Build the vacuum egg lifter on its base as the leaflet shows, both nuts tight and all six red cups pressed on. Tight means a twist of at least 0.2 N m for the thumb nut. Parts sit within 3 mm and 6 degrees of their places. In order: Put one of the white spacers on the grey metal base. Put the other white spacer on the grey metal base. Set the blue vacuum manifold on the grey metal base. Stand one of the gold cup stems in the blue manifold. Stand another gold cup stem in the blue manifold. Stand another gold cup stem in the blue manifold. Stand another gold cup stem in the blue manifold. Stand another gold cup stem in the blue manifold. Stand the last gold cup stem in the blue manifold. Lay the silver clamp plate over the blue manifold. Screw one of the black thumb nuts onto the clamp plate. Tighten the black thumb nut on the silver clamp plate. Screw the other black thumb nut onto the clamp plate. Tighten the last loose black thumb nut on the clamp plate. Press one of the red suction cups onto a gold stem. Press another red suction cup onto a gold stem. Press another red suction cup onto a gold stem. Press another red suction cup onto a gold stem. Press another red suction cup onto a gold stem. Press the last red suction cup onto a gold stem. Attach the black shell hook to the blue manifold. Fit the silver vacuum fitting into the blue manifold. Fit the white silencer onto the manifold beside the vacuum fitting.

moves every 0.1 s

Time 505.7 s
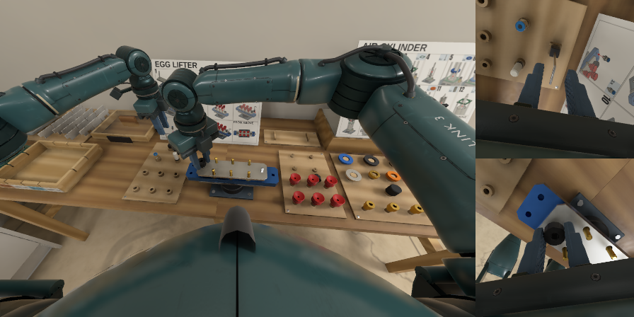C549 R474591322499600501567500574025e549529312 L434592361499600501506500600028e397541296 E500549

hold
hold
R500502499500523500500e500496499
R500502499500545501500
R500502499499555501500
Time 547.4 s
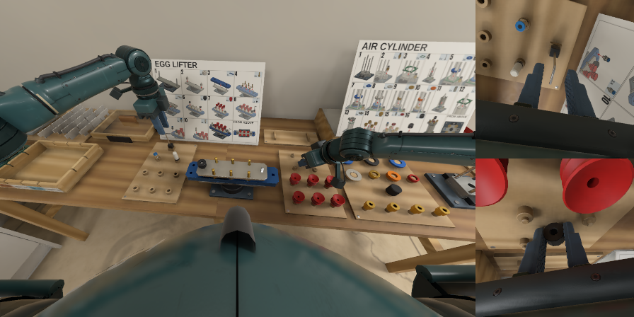C549 R560612342484587547406500467023e624535275 L434592361499600500506500600028e397541296 E500549

R500464500
R500454500499500500500e504482490
R498450498497501500500e500478494
R495455497494502500500e497481500
R489473494489503500500
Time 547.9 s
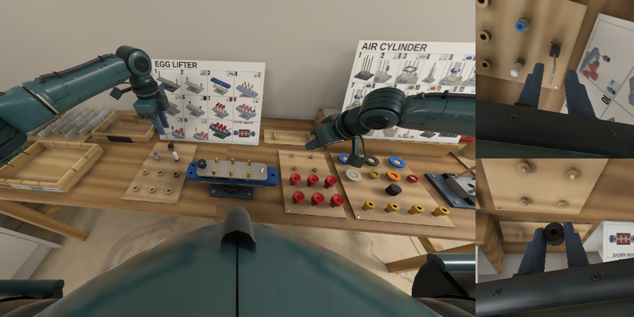C549 R559589341484589543405499469023e625526271 L434592361499600501506500600028e397541296 E500549

R485491492484505500500
R484501491482506500500
R484502490481507500500
R484502489481506500500
R483501489482506500500
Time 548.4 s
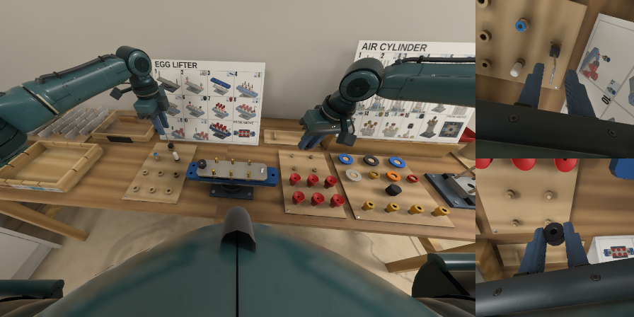C549 R551587336488598514402491481023e616521283 L434592361499600501506500600028e397542296 E500549

R483500490482506501500
R483500490482506501500e480495519
R483500490481506500500
R484499490482506500500
R483500490482506500500
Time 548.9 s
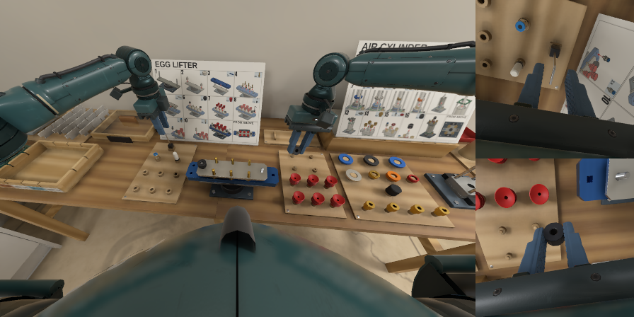C549 R542587330487597482401486496023e606520293 L434592361499600501506500600028e397541296 E500549

R483500490482506500500
R483499490482507500500
R483498490482507500500
R482498490482506501500
R482498490482506501500
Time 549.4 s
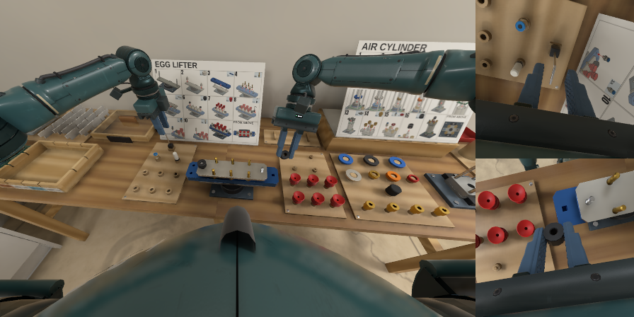C549 R532586325483586452402488512023e596524301 L434592361499600501506499600028e397541296 E500549

R483498490482506500500
R483498490481506500500e482511511
R483497491482506500500e482509510
R482497491482506500500
R482497492482506501500
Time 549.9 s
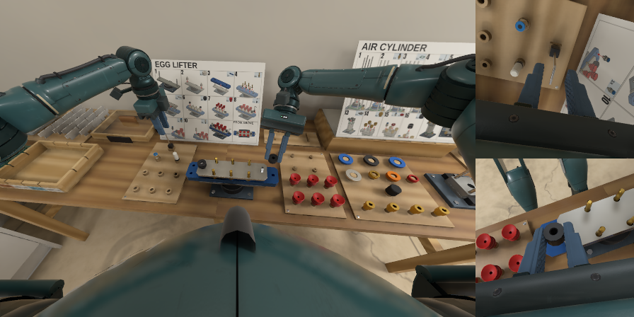C549 R523585319477565428404495527023e587530307 L434592361499600501506499600028e397542296 E500549

R484498493484506501500
R488502494488505500500
R493506496492503500500
R497505498496501500500
hold
